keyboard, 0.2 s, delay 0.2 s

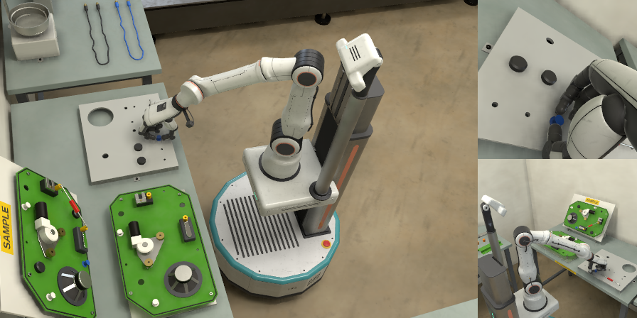R -161 1602 1258, 0 100 0, -100 0 -3, 8, tips 25 46 154, 25 87 157, 9 62 105, -14 57 94, -31 56 85. Base. Camera 1601, 8 80 59, 100 -9 0

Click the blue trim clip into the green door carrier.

> x7 thumb 0 2 0 index 0 -3 0
